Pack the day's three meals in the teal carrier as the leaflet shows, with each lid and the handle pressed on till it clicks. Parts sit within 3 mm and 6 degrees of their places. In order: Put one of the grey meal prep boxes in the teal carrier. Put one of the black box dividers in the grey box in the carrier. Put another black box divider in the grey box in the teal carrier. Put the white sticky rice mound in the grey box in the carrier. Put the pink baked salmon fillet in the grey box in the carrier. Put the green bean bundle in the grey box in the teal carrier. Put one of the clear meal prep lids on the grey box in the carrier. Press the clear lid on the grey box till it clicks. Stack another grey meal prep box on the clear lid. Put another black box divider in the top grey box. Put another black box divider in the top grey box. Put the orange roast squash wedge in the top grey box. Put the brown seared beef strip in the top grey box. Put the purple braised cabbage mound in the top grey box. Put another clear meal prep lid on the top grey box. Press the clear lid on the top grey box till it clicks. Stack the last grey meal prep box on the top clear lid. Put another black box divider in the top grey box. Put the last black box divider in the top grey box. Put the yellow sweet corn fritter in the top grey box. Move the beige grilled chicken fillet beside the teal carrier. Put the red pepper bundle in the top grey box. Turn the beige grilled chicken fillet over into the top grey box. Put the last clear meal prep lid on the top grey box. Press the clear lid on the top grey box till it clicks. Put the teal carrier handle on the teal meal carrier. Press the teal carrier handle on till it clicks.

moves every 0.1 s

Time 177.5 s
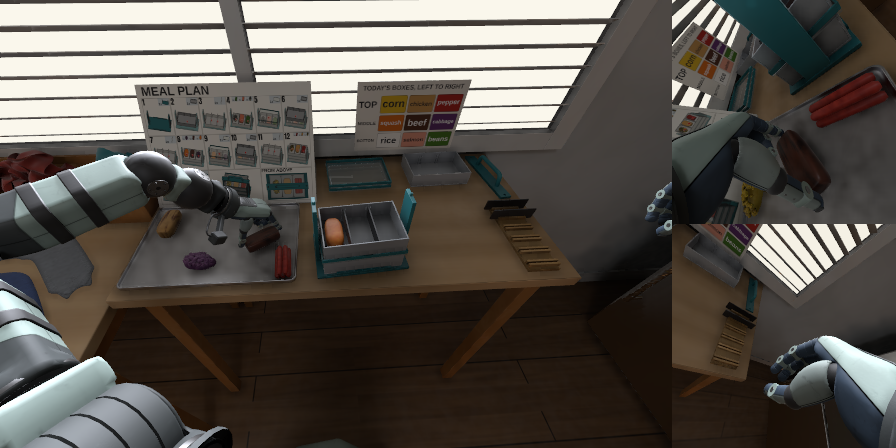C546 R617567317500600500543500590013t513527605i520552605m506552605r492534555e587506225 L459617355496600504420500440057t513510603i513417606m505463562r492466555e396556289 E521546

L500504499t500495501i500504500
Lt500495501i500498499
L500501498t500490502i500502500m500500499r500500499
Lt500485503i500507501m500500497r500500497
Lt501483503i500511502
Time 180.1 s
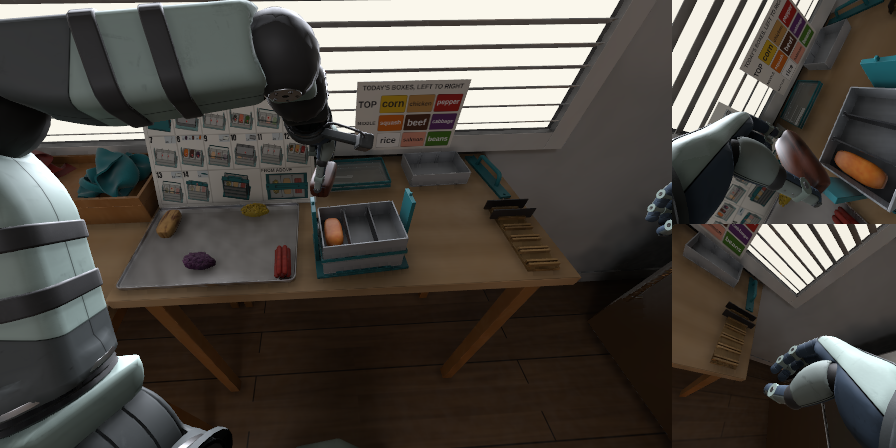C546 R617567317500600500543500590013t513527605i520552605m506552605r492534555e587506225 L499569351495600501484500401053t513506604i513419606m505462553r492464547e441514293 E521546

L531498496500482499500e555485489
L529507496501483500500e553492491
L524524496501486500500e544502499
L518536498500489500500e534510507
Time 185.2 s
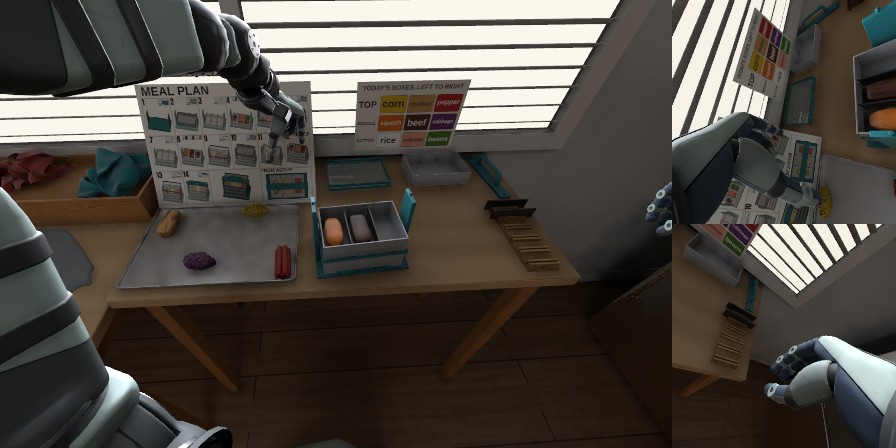C546 R617567317500600500543500590013t513527605i520552605m506552605r492534555e587506225 L478565366486599501445493417055t512507604i512414605m505464562r492467555e448504277 E521546

L482497501499510500500
L481509493499511500500
L476519486500513499500
L470525482500516498500e480502495
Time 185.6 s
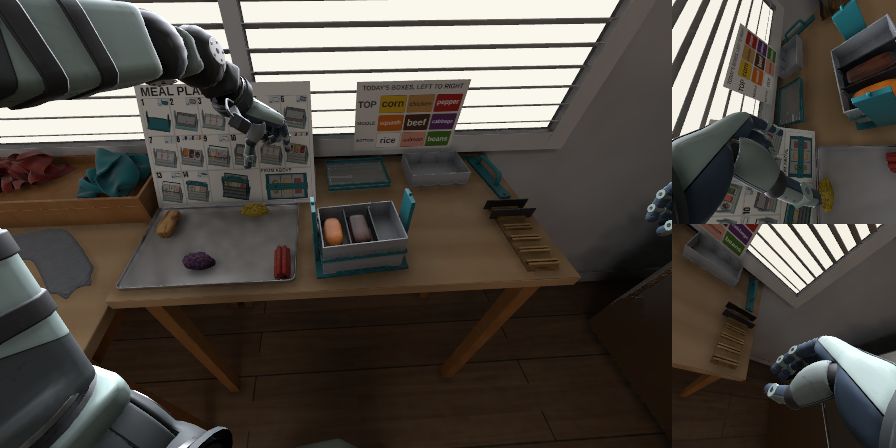C546 R617567317500600500543500590013t513527605i520552605m506552605r492534555e587506225 L469570362488599502431493428055t512507604i512414605m505464562r492467555e439505277 E521546

L466528480499518498500e491500497
L466529480499518498500e493502501
L466529480499519498500e486507504
L466529480499519498500e480510506
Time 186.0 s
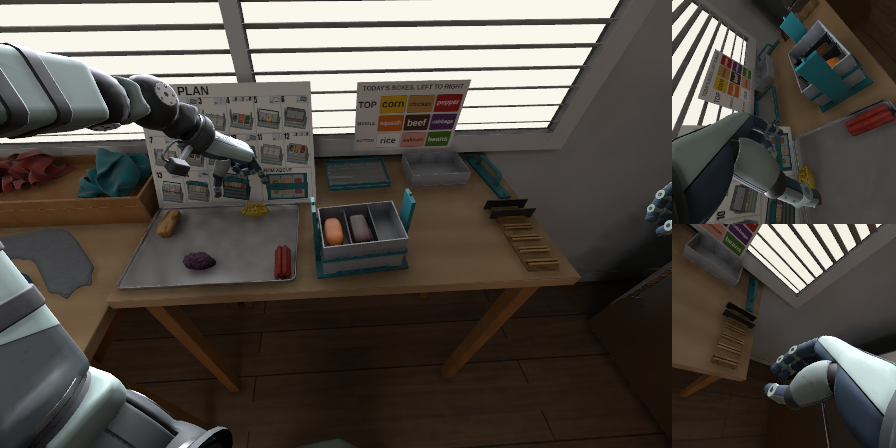C546 R617567317500600500543500590013t513527605i520552605m506552605r492534555e587506225 L454583354491600504413494450055t512507604i512414605m505464562r492467555e434506276 E521546

L466529480499519498500
L466529480499518498500
L466530479499518498500
L467529480499519498500
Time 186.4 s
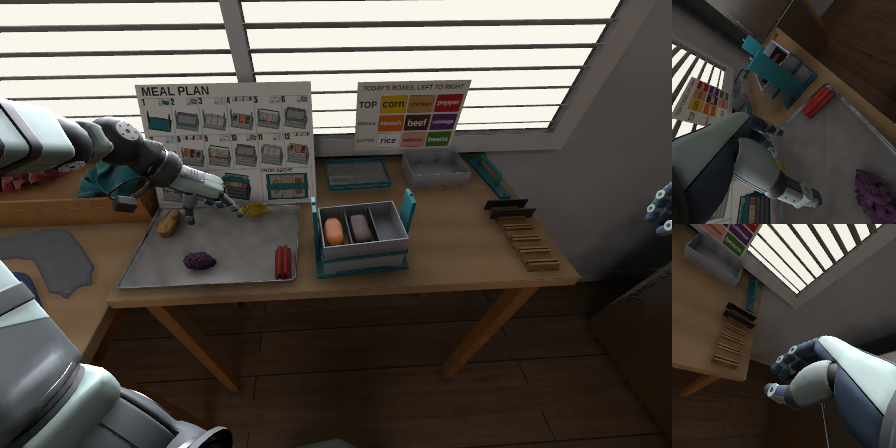C546 R617567317500600500543500590013t513527605i520552605m506552605r492534555e587506225 L440596346496600505403497476055t512507604i512414605m505464562r492467555e425512279 E521546

L467528481500519498500
L467528481500518498500
L475526484499514499500e493516517
L485523490499509499500e501513520
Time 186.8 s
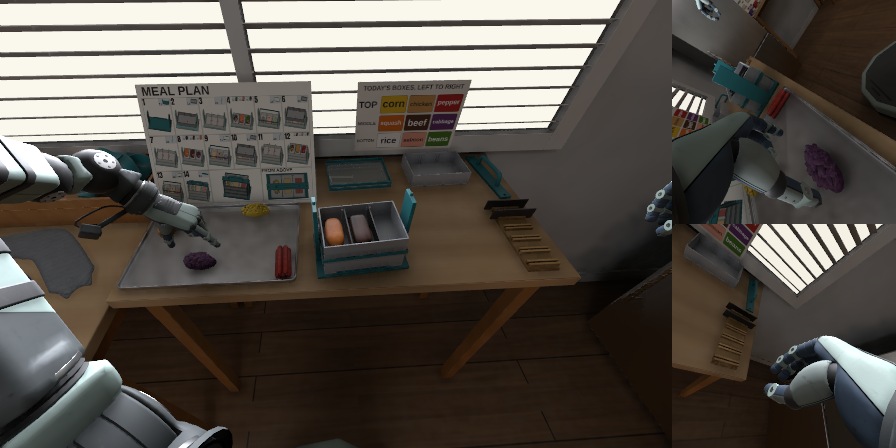C546 R617566317500600500543500590013t513527605i520552605m506552605r492534555e588506225 L429608339500600505400500499055t512507604i512414605m505464562r492467555e419519284 E521546

L494514495e503508514
L499505498
hold
hold
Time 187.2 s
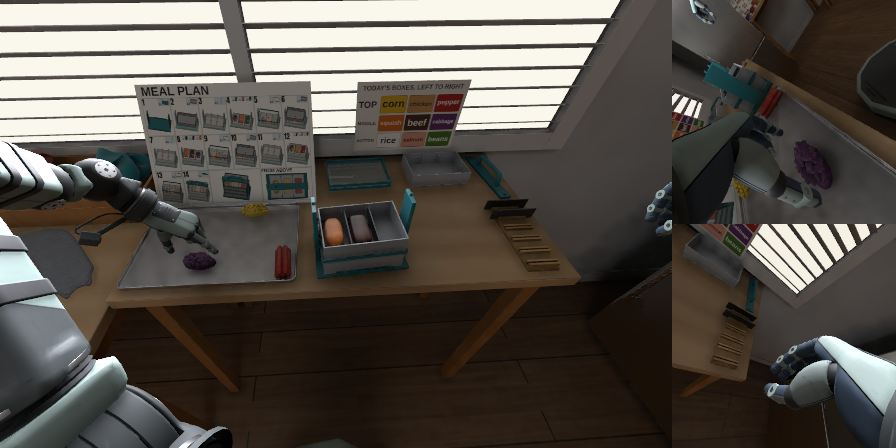C546 R617567317500600500543500590013t513527605i520552605m506552605r492534555e587506225 L427611338500600505400500501055t512507604i512414605m505464562r492467555e419521288 E521546

L500508499
L500517500500501500500
L500520500
L500517500t500495501i500503501
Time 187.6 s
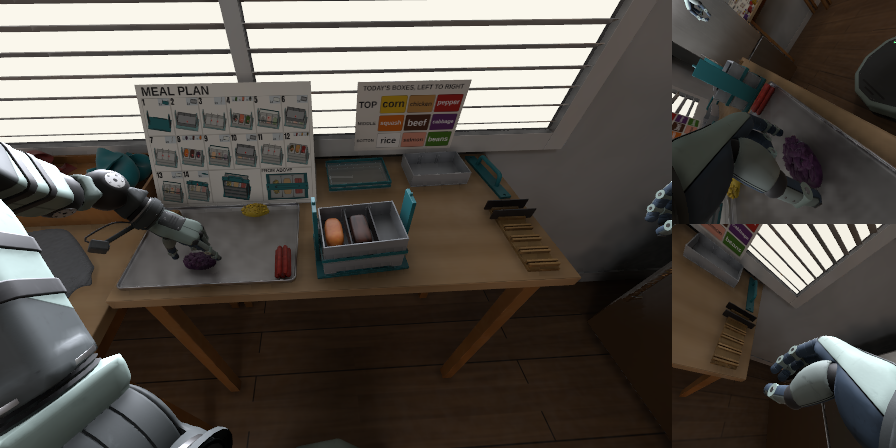C546 R617567317500600500543500590013t513527605i520552605m506552605r492534555e588506225 L427618339500600505400500502055t512507604i512414605m505464562r492467555e418524291 E521546

L501510499t500492501i500507501
L501504498
Lt500495500
Lt500499500i500499500
Lt501495501i501504501
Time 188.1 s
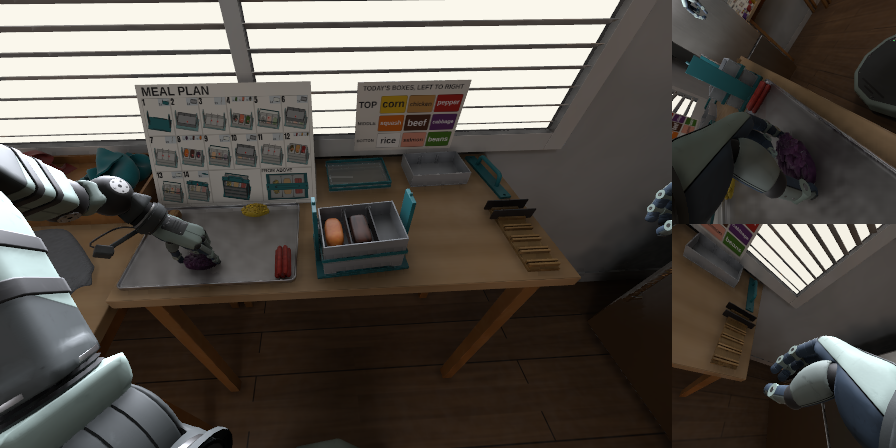C546 R617567317500600500543500590013t513527605i520552605m506552605r492534555e587506225 L427620339500600505400500502046t512501605i512420606m505464562r492467555e418525292 E521546

Lt501490501i501510501m500500498r500500498
Lt501486501i501513501m500500497
Lr500500497
Li500512501m500500497
Lt500487500m500500497r500500498e497500497
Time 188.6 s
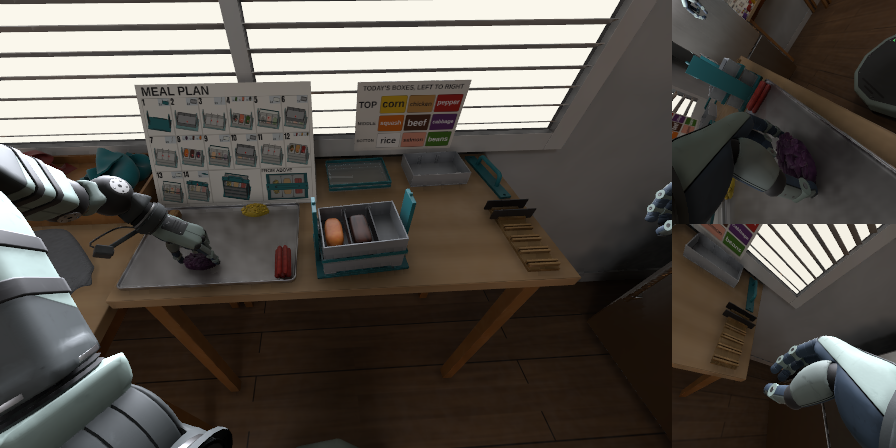C546 R617567317500600500543500590013t513527605i520552605m506552605r492534555e587506225 L427620339500600505400500502044t513499605i513421606m505464559r492467552e418525292 E521546

Lr500500498e493500494
L500499499m500500497r500500498e492500493
L500491499e498496494
L501480499m500500498r500500498
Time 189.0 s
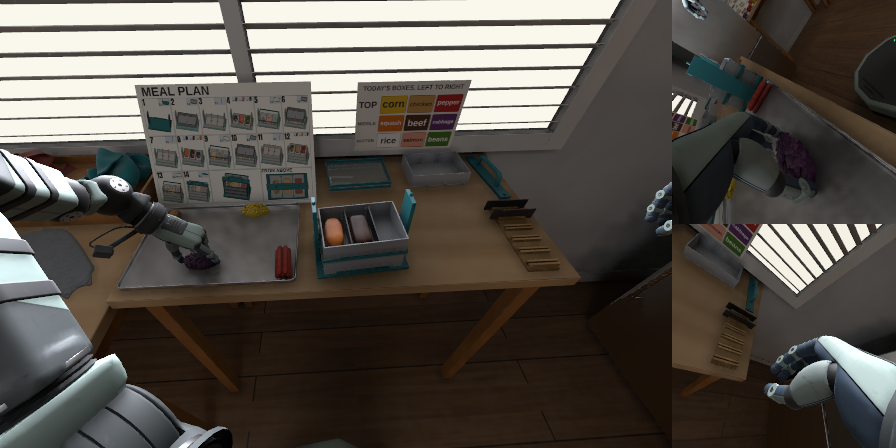C546 R617567317500600500543500590013t513527605i520552605m506552605r492534555e588506225 L427619339500600505400500501044t513499605i512421606m505464555r492467550e416525290 E521546

L509470502500496501500
L518464506501492501500m500499498r500499498
L529467510501487500500
L537474514500483500500
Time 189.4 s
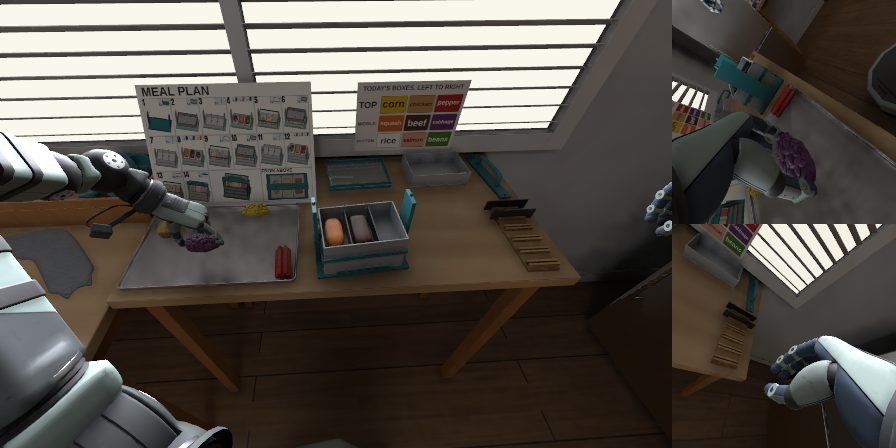C546 R617567317500600500543500590013t513527605i520552605m506552605r492534555e588506225 L434606342499600506400500490044t513499605i512421606m505463553r492466548e420517284 E521546

L541479516500482500500e520486496
L541479516500482500500r500499499
L541479515500481499500
L541479515501481500500
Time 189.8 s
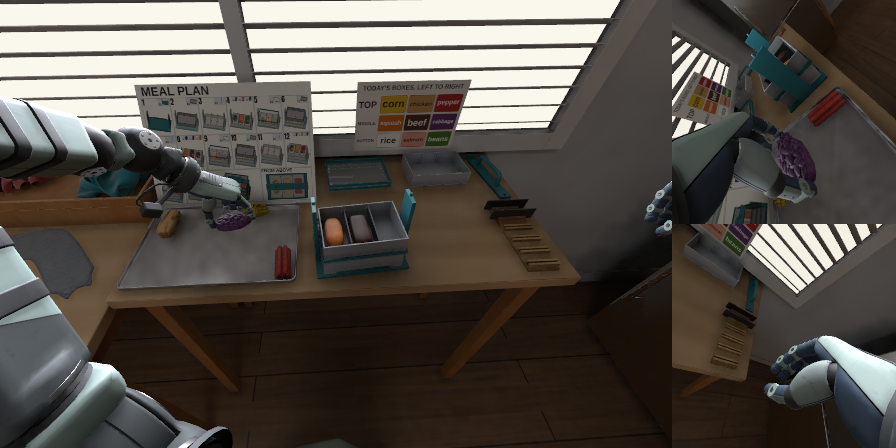C546 R617567317500600500543500590013t513527605i520552605m506552605r492534555e587506225 L451597349498600504407500463045t513499605i512421606m505463553r492465547e428511281 E521546

L540480514501482500500
L541479513501481500500
L540479511500481500500
L539479509500481500500
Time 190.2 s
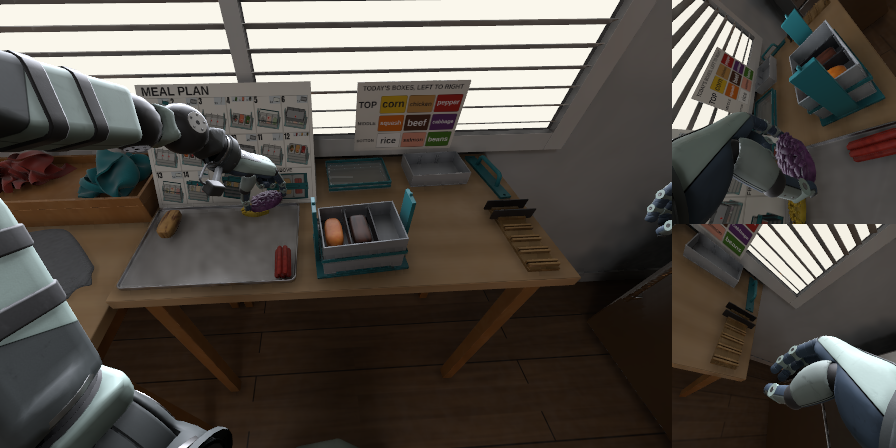C546 R617567317500600500543500590013t513527605i520552605m506552605r492534555e587506225 L469588355496600504421499439045t513499605i512421606m505463553r492465547e440506279 E521546

L538480506501482500500
L538479504501482500500
L537479503501481500500
L537479501501481499500
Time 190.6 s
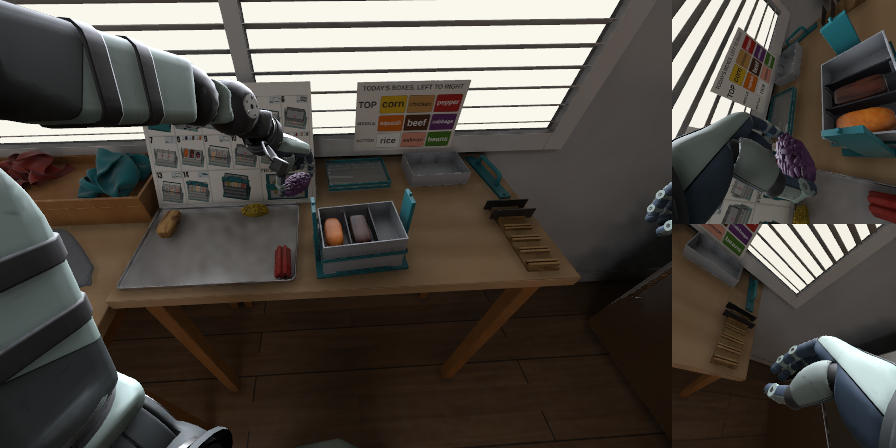C546 R617567317500600500543500590013t513527605i520552605m506552605r492534555e587506225 L485579358495600503440500420045t513499605i512421606m505463553r492465547e454502275 E521546

L537479499501481499500
L536479497500481500500
L535480495500481500500
L535480493500481500500
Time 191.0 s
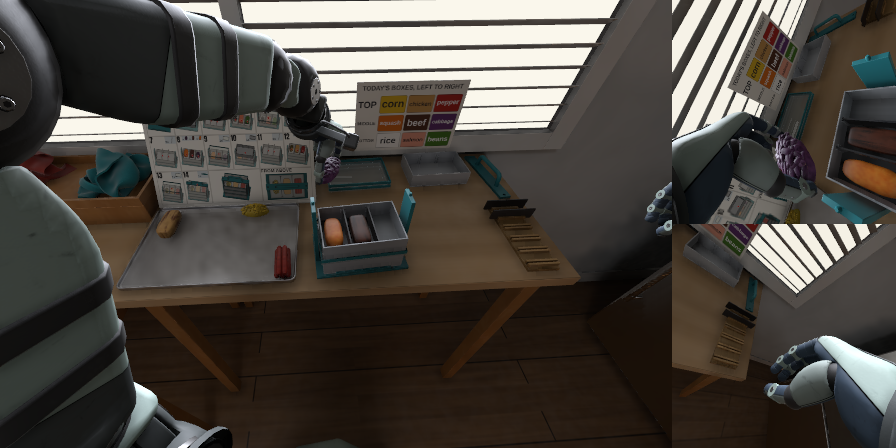C546 R617567317500600500543500590013t513527605i520552605m506552605r492534555e587506225 L501571358495600502465500406045t513499605i512421606m505463553r492465547e468502269 E521546

L534480492501482500500
L533482491501482500500
L533488491500482500500e526509499
L532496492500482500500e523511507
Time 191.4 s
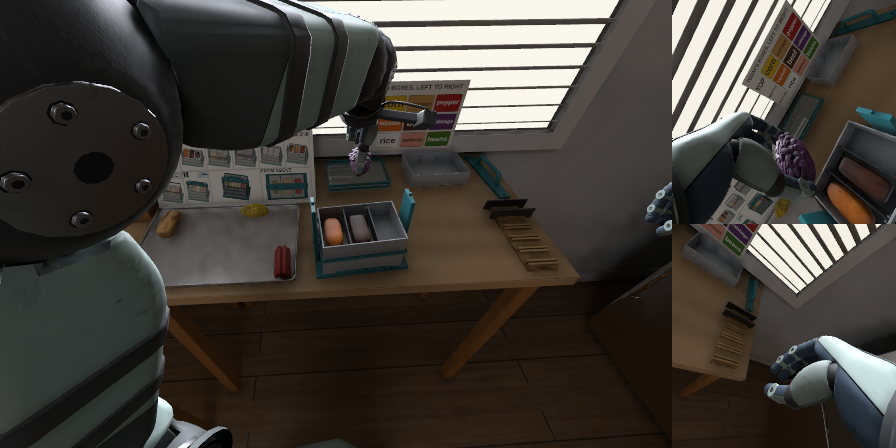C545 R617567317500600500543500590013t513527605i520552605m506552605r492534555e587506225 L515564355494600501491501400045t513499605i512421606m505463553r492465547e481504266 E521546

L529510493500483500500e523513512
L525525493500485500500e523515515
L518537494500489500500e516515520
L510542496500494500500e507514525
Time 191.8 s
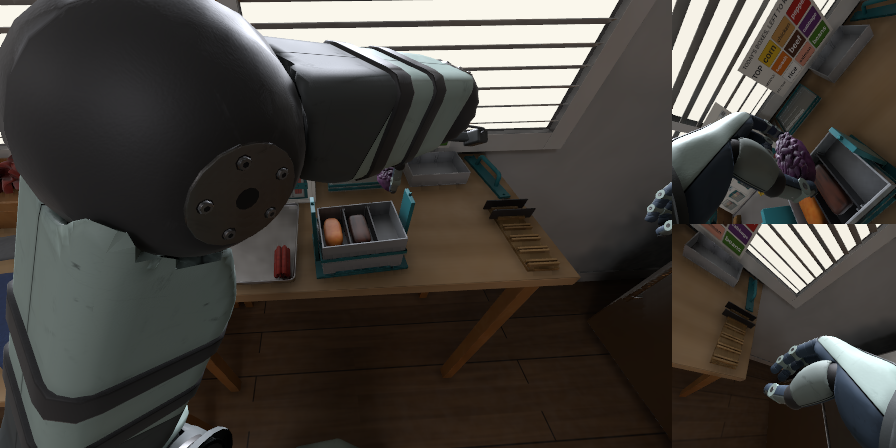C546 R616567317500600500543500590013t513527605i520552605m506552605r492534555e587506225 L527573352494600499513500401045t513499605i512421606m505463553r492465547e489510272 E521546

L503544498e500513530
L499544499e499514530
L498537499e501513522
L499528499
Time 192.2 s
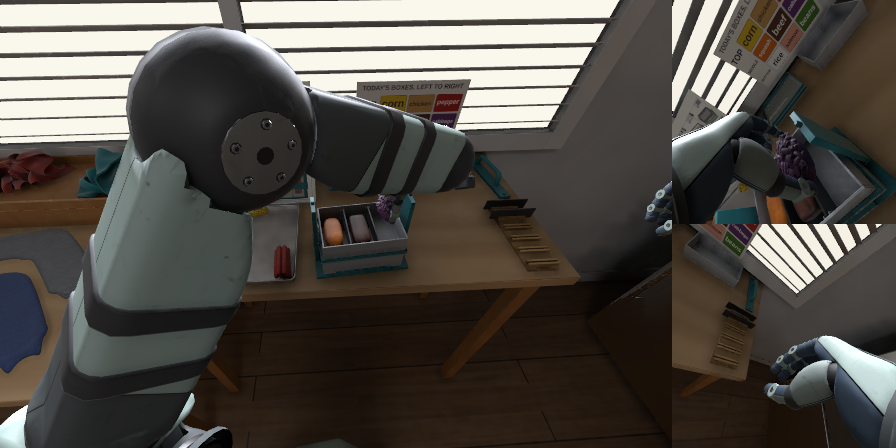C546 R616567317500600500543500590013t513527605i520552605m506552605r492534555e587506225 L528591352494600499516500401045t513499605i512421606m505463553r492465547e489515282 E521546

L499517499
hold
hold
L498499499
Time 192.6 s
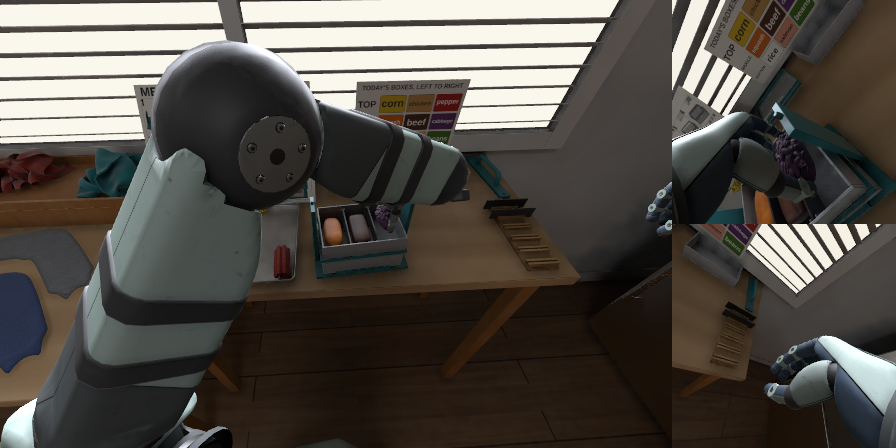C546 R617567317500600500543500590013t513527605i520552605m506552605r492534555e587506225 L528596352494600499515500401045t513499605i512421606m505463553r492465547e489516284 E521546

hold
L500505499500499500500
L501511499
L501516499
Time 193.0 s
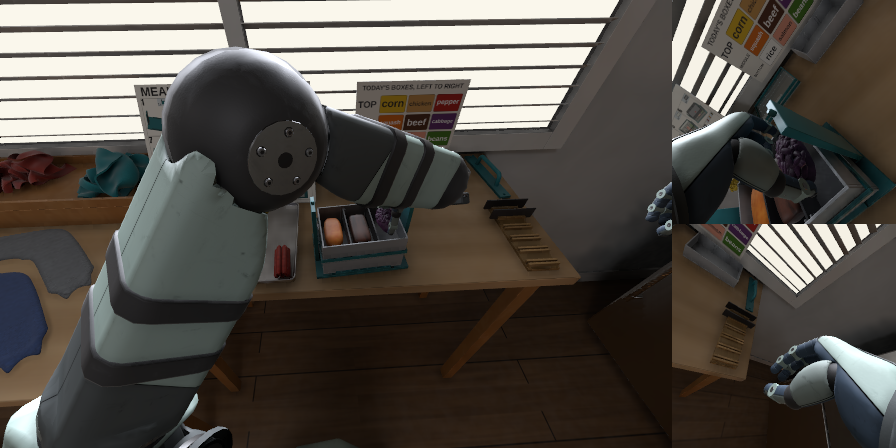C546 R617567317500600500543500590013t513527605i520552605m506552605r492534555e587506225 L529598352494600499516500401045t513499605i512421606m505463553r492465547e490517285 E521546

L499518499
L498517499
L498512499
L499507499
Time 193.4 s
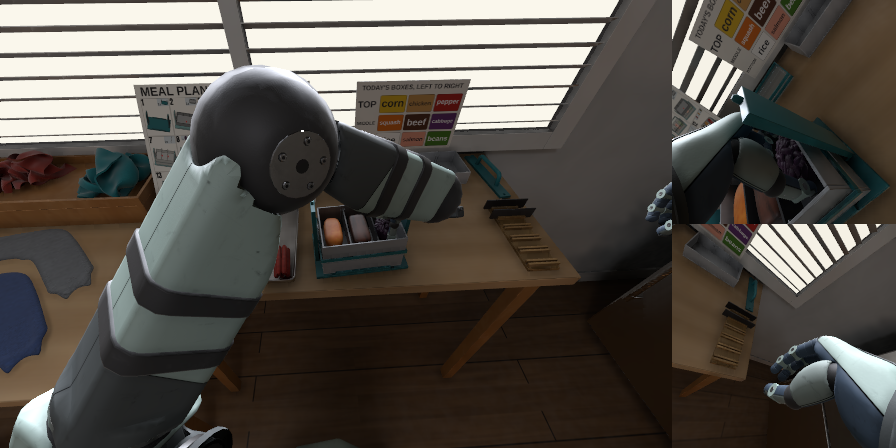C546 R616567317500600500543500590013t513527605i520552605m506552605r492534555e587506225 L529605351494600499516500401045t513499605i512421606m505463553r492465547e492520287 E521546

hold
hold
hold
R498499514502500499500 L499500499t500490501i501511501r500499500
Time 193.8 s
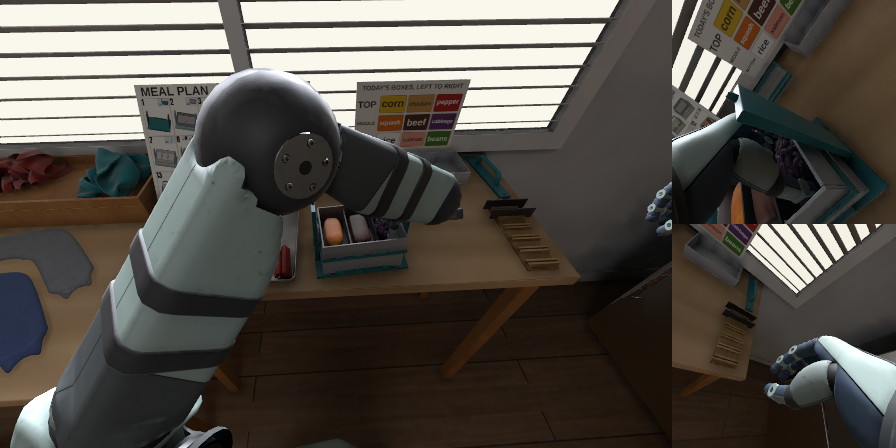C546 R617567317500600500543500590013t513527605i520552605m506552605r492534555e587506225 L529605352494600499516500401045t512499605i512421606m505463553r492465547e492520288 E521546

R497499529504501498500t500496500i500504500m500503500 L499499499t500496501i500504501
R495500544505502497500 Lt500501500i500499500r500501500
R494499552506502496500m500503500 L498497500r500501500
R494499555507501496500 L498490500i500499500
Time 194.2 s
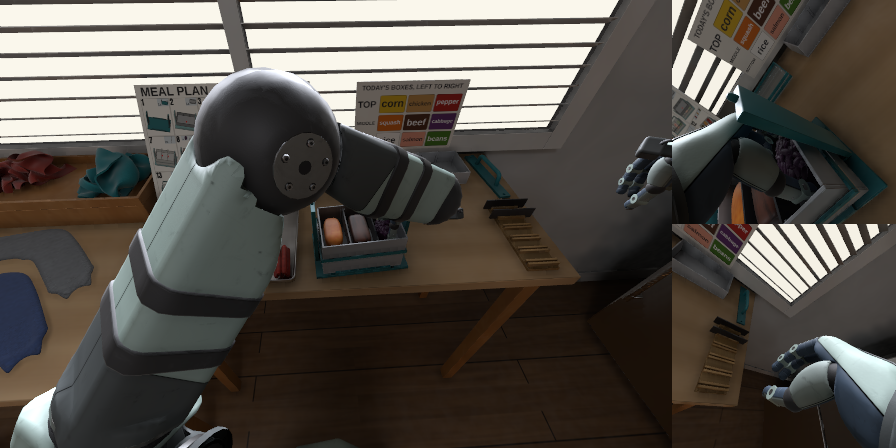C546 R615567334503600506545493589019t513523605i520555605m506555605r492534555e584509239 L529605351494600499516500401047t512501605i512419606m505463553r492465547e492520287 E521546

R495499554508501496500 L498482500t500501500i500499500
R495499554508502496500 L496474500t500502500i500498500
R496499554508502496500 L491471501500502499500t500506500i500496499m500501504r500501503
R495499554507502496500 L477472506500505499500i501497500m500501506r500501504
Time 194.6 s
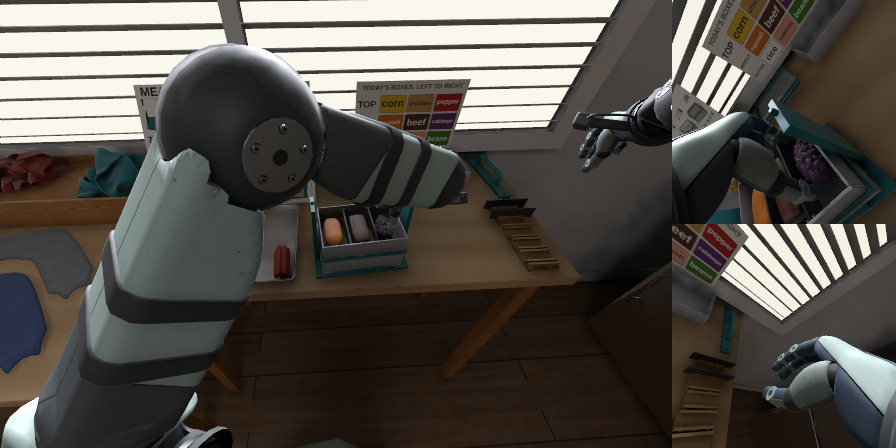C546 R614567358509598517546481587020t513523605i520556605m506555605r492534555e580518258 L527596352494600499515500401051t512503605i512417605m505463554r492465548e488516284 E521546

R495499553507501496500 L462474510500508499500m500501507r500500506
R495499543506501497500 L455476513500510499500m500500505r500501505
R496499530505501498500 L454475513500510498500m500500503r500500504
R498498514 L455475511499510498500m500499502
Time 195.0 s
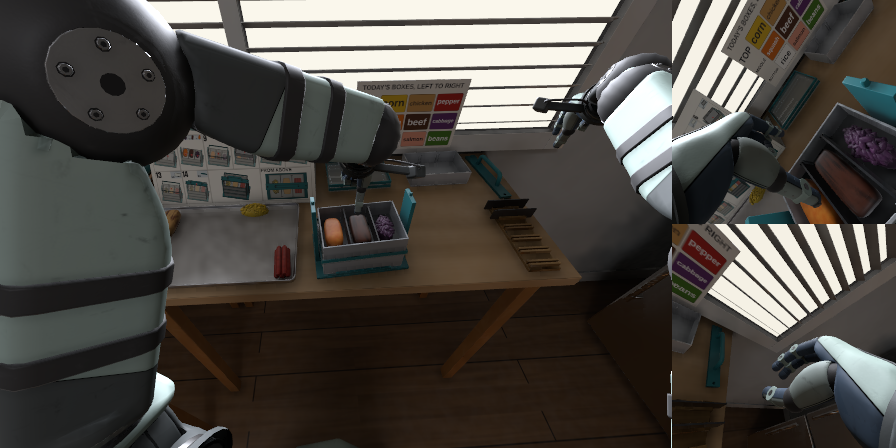C546 R612567377513596524547473584020t513523605i520556605m506555605r492534555e575536274 L510585357496600500502500400054t512506604i513417606m505464561r492466554e470507282 E521546

R499498502502500499500 L456475511499510499500
L457475511500510499500m500500501r500500501
L457475512500509499500
L457475513500509499500
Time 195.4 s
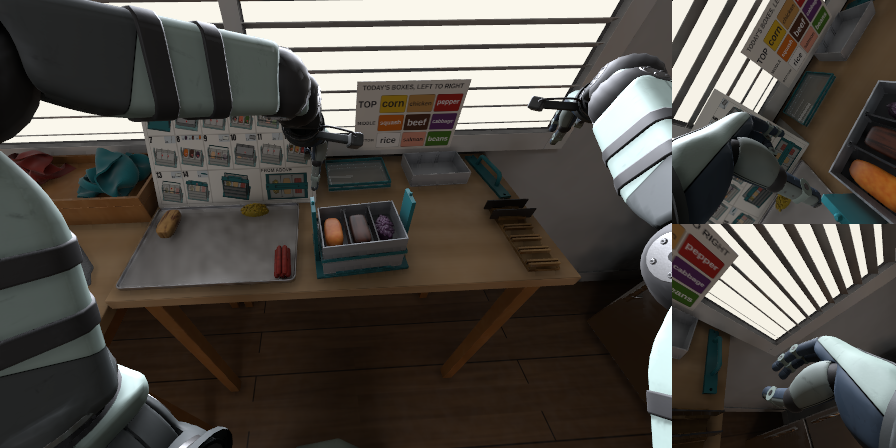C546 R612567378514596525547471584020t513523605i520556605m506555605r492534555e574537275 L492575362498600500487500401054t512506604i513417606m505463562r492466555e452505280 E521546

L458476513500509499500
L467481509500507499500
L477486505500505499500
L489493502500503500500
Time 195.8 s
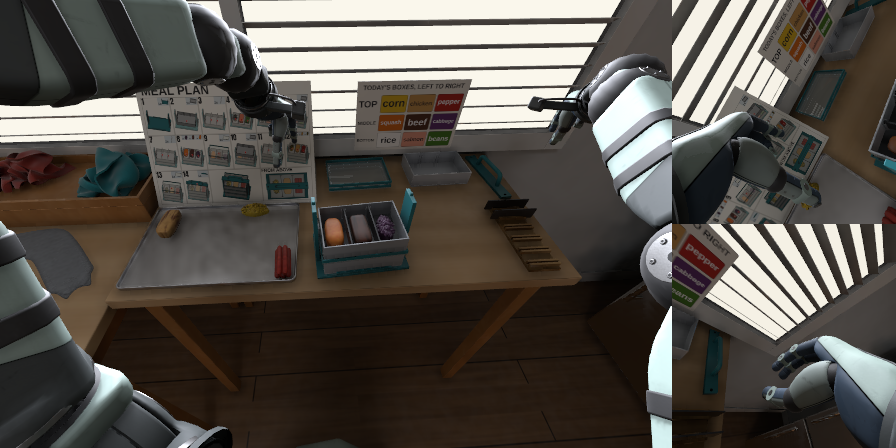C546 R612567378514596525546471584020t513523605i520556605m506555605r492534555e575538275 L477567366500600500476500403054t512506604i513417606m505464562r492466555e441505278 E521546

L497497500
R501500498
hold
hold
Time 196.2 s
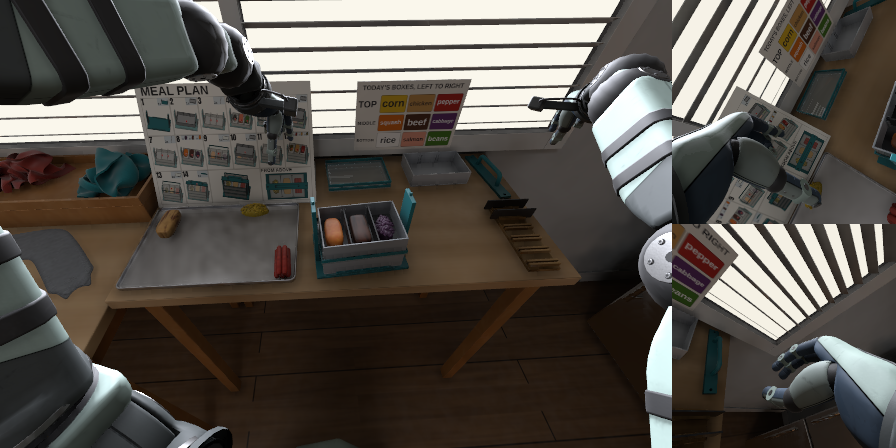C546 R612567378514596525546471584020t513523605i520556605m506555605r492534555e574538275 L476566366499600500475500403054t512506604i513417606m505464562r492466555e440506278 E521546

hold
hold
R499500497
R499500496
hold
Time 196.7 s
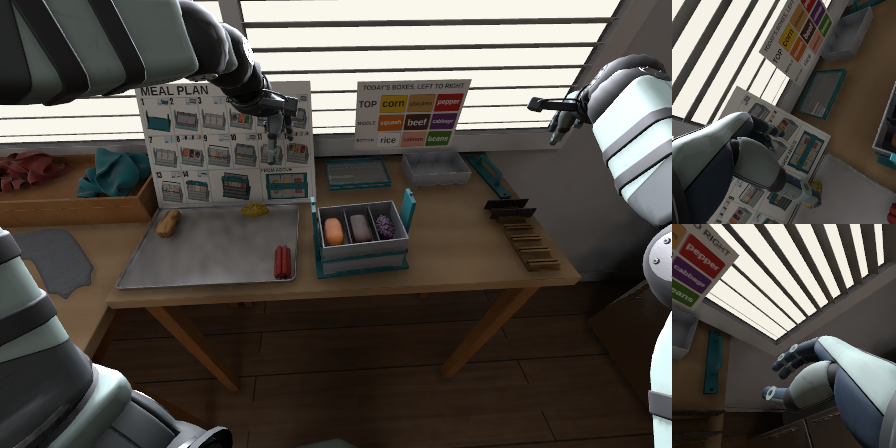C546 R612567378514596525546471584020t513523605i520556605m506555605r492534555e574537275 L476566366499600500475500403054t512506604i513417606m505464562r492466555e440505278 E521546

hold
hold
B500500501
B499498507
B498494518
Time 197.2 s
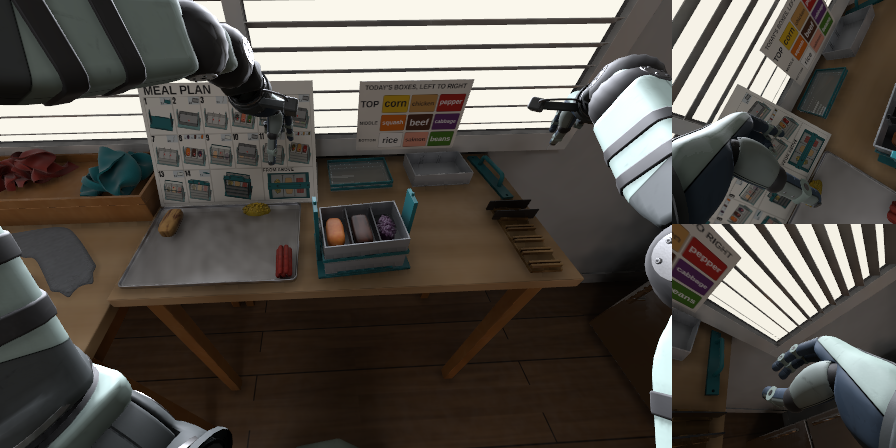C546 R612567378514596525546471584020t513523605i520556605m506555605r492534555e575537274 L476566366499600500475500403054t512506604i513417606m505464562r492466555e441505278 E521546

B498490532
B497487545
L501499498 B496484555
B495481563
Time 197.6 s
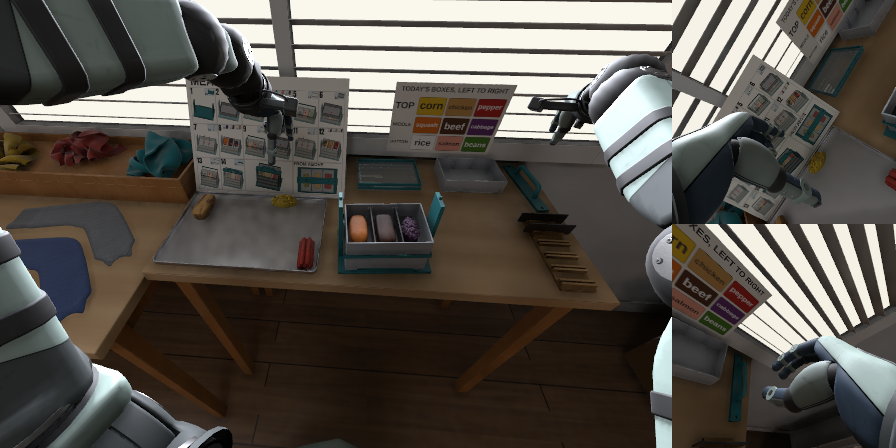C546 R612567378514596525546471584020t513523605i520556605m506555605r492534555e575537273 L476566366499600500475500403054t512506604i513417606m505464562r492466555e441505280 E521546

B495478570
B494477575
B494477577
B495477576
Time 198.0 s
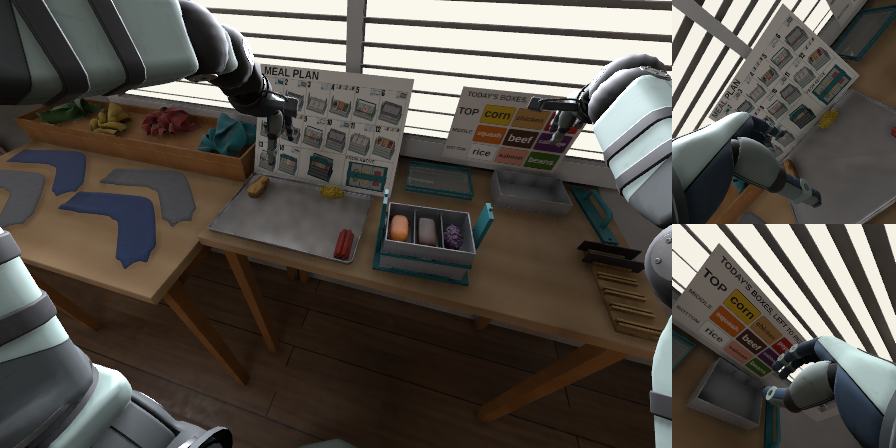C546 R612567378514596525547471584020t513523605i520556605m506555605r492534555e575537274 L476566366499600500475500403054t512506604i513417606m505464562r492466555e441505280 E521546

B495478573
B495480567
B496483559
B497486548
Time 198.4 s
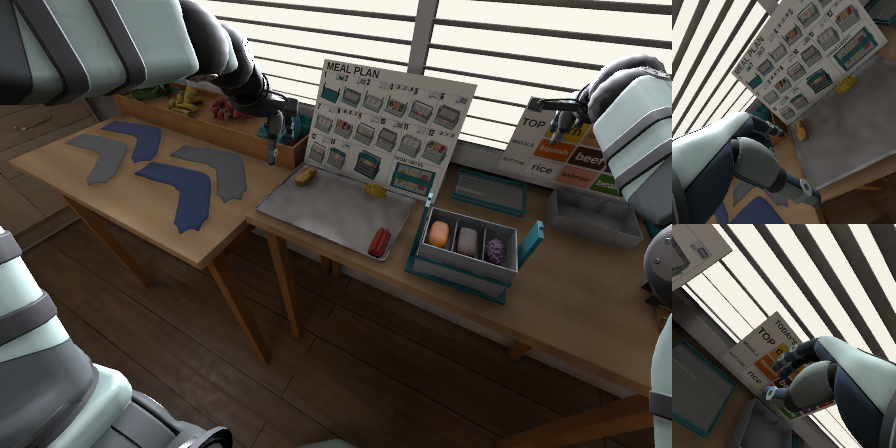C546 R612567378514596525547471584020t513523605i520556605m506555605r492534555e575537274 L476566366499600500475500403054t512506604i513417606m505464562r492466555e441506280 E521546

B497489537
B498493524
B499497511
hold
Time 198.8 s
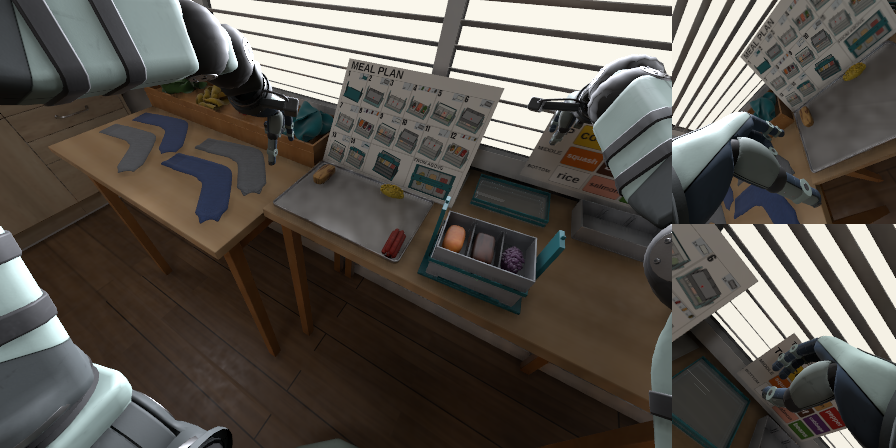C546 R612567378514596525547471584020t513523605i520556605m506555605r492534555e574537275 L476566366499600500475500403054t512506604i513417606m505464562r492466555e440506278 E521546

hold
hold
hold
E499500
E484500
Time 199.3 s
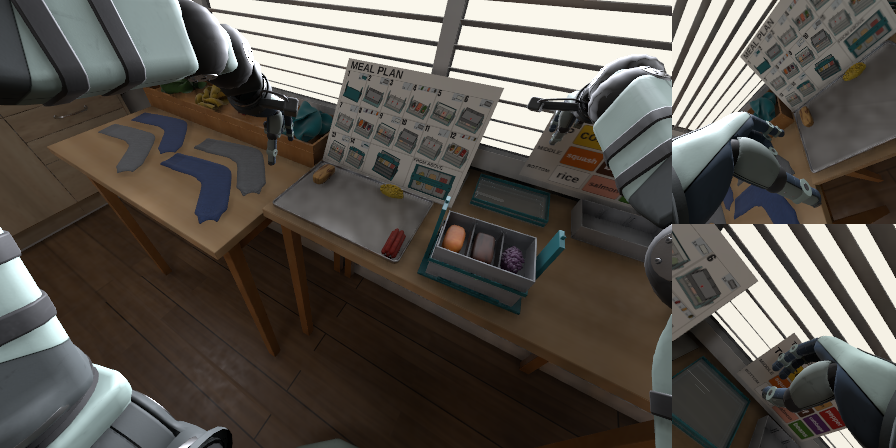C546 R611567378514596526546471584020t513523605i520556605m506555605r492534555e574537275 L476566366499600500476500403054t512506604i513417606m505464562r492466555e440505278 E521546

E456500
E422500
E394500
E382500
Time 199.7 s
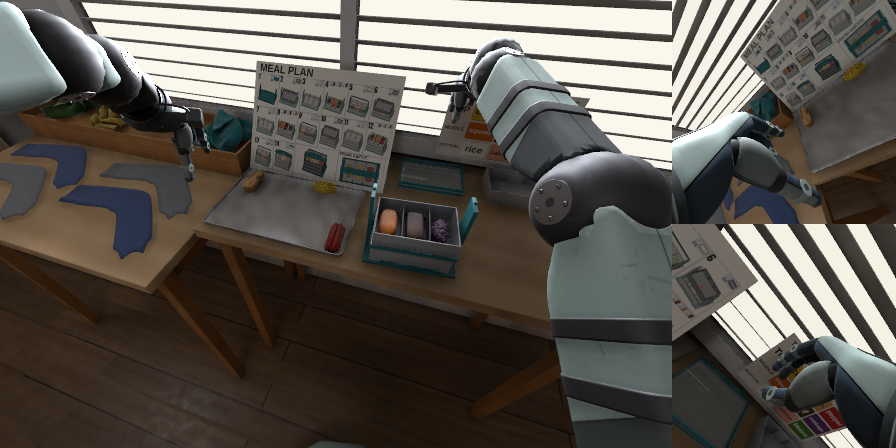C546 R557567405505596529517471594020t513523605i520556605m506555605r492534555e555537295 L432566349499600500508500400054t512506604i513417606m505464562r492466555e427505254 E502546

E389500
E413500
hold
hold
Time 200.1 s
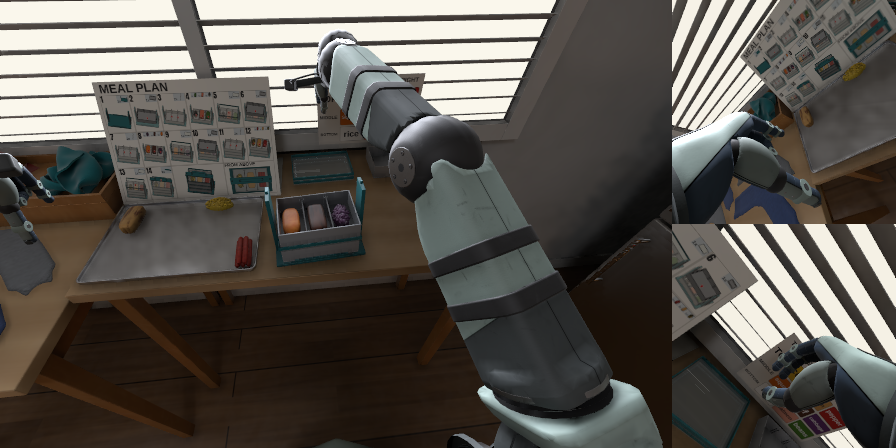C546 R491567412494596528483471594020t513523605i520556605m506555605r492534555e528537308 L394566317500600500543500410054t512506604i513417606m505464562r492466555e422505226 E481546

hold
hold
hold
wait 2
R501512498
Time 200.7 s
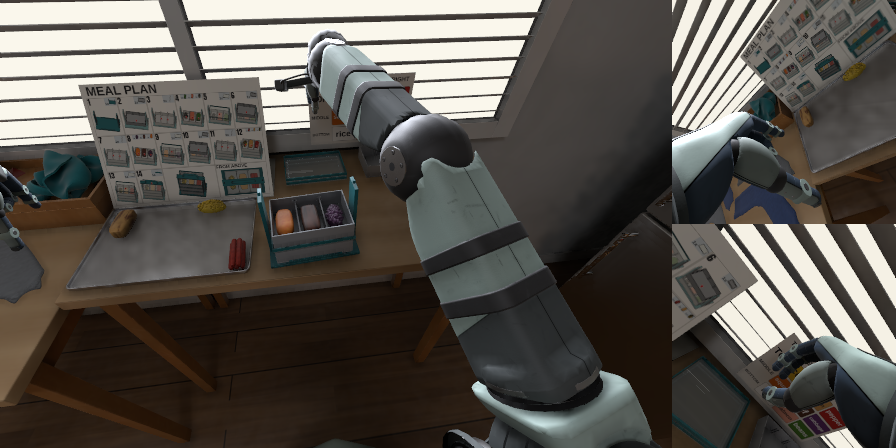C546 R488567412494596528481471594020t513523605i520556605m506555605r492534555e527537309 L393566315500600500544500410054t512506604i513417606m505464562r492466555e422505224 E480546

R501525498
R501538499
R501545499
R501550499
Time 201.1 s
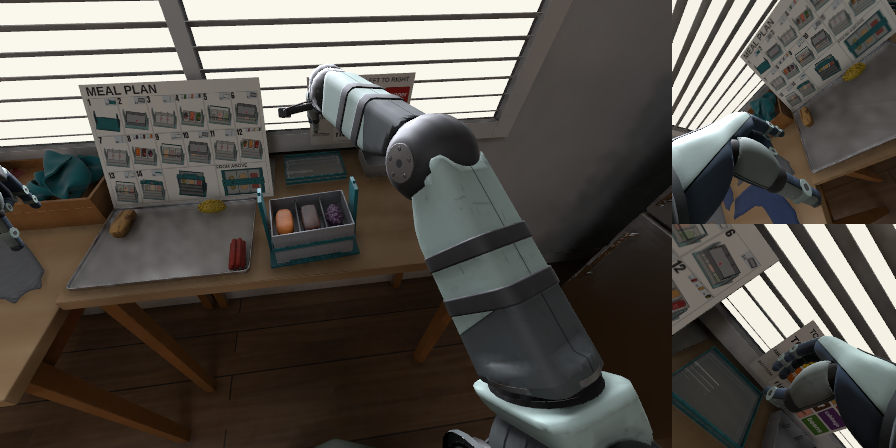C546 R488582412494596528481471594020t513523605i520556605m506555605r492534555e529537310 L393566315500600500544500410054t512506604i513417606m505464562r492466555e422505224 E480546

R501550499
R501550499
R501547499
R500537499501500500500
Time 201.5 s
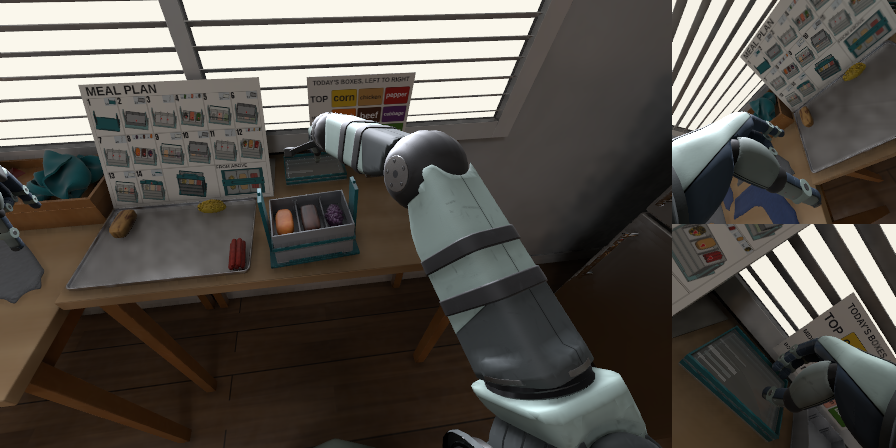C546 R488603412494596528481471594020t513523605i520556605m506555605r492534555e529544313 L393566315500600500544500410054t512506604i513417606m505464562r492466555e422505224 E480546

R501525498
R501512498
hold
R501499499
